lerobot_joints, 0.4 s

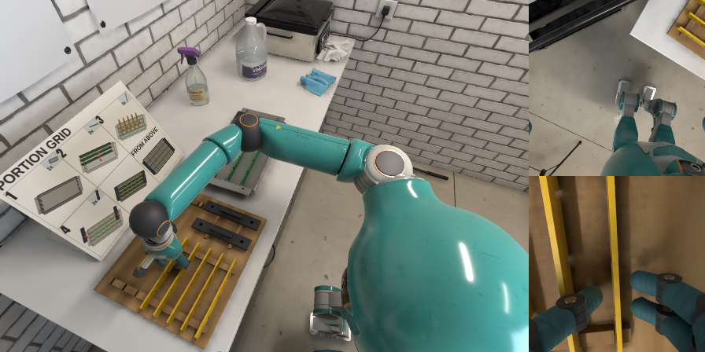R joints 118 44 -76 84 88 -89 83, 584 -54 36, 9 -3 -100, 95 -29 9, 20, tips 0 -19 146, 12 18 146, -12 18 146. L joints 168 85 -87 105 -46 115 -15, 367 236 355, 0 0 -100, 19 -98 0, 126, tips 0 75 145, 12 -74 147, -12 -74 147. Torso joints 330. Base. Camera 332 183 730, 5 -62 -79, -99 -10 2
{"right_j1.pos": 118.3, "right_j2.pos": 44.4, "right_j3.pos": -75.8, "right_j4.pos": 83.8, "right_j5.pos": 88.3, "right_j6.pos": -89.1, "right_j7.pos": 82.6, "right_grip.pos": 16, "right_thumb_x.pos": 0.0, "right_thumb_y.pos": -19.4, "right_thumb_z.pos": 145.8, "right_index_x.pos": 11.5, "right_index_y.pos": 17.9, "right_index_z.pos": 146.5, "right_middle_x.pos": -11.5, "right_middle_y.pos": 18.0, "right_middle_z.pos": 146.5, "left_j1.pos": 168.0, "left_j2.pos": 84.5, "left_j3.pos": -87.4, "left_j4.pos": 104.9, "left_j5.pos": -45.6, "left_j6.pos": 115.3, "left_j7.pos": -14.9, "left_grip.pos": 100, "left_thumb_x.pos": 0.0, "left_thumb_y.pos": 75.1, "left_thumb_z.pos": 145.4, "left_index_x.pos": 11.5, "left_index_y.pos": -74.1, "left_index_z.pos": 146.5, "left_middle_x.pos": -11.5, "left_middle_y.pos": -74.1, "left_middle_z.pos": 146.5, "t1.pos": 329.9, "forward.pos": 0.0, "left.pos": 0.0, "turn_left.pos": 0.0}

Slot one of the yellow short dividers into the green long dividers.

{"right_j1.pos": 118.4, "right_j2.pos": 44.5, "right_j3.pos": -75.7, "right_j4.pos": 83.8, "right_j5.pos": 88.3, "right_j6.pos": -89.1, "right_j7.pos": 82.7, "right_grip.pos": 7, "right_thumb_x.pos": 0.0, "right_thumb_y.pos": -13.4, "right_thumb_z.pos": 145.8, "right_index_x.pos": 11.5, "right_index_y.pos": 12.9, "right_index_z.pos": 146.5, "right_middle_x.pos": -11.5, "right_middle_y.pos": 13.0, "right_middle_z.pos": 146.5, "left_j1.pos": 168.0, "left_j2.pos": 84.5, "left_j3.pos": -87.4, "left_j4.pos": 104.9, "left_j5.pos": -45.6, "left_j6.pos": 115.3, "left_j7.pos": -14.9, "left_grip.pos": 100, "left_thumb_x.pos": 0.0, "left_thumb_y.pos": 75.1, "left_thumb_z.pos": 145.4, "left_index_x.pos": 11.5, "left_index_y.pos": -74.1, "left_index_z.pos": 146.5, "left_middle_x.pos": -11.5, "left_middle_y.pos": -74.1, "left_middle_z.pos": 146.5, "t1.pos": 329.9, "forward.pos": 0.0, "left.pos": 0.0, "turn_left.pos": 0.0}
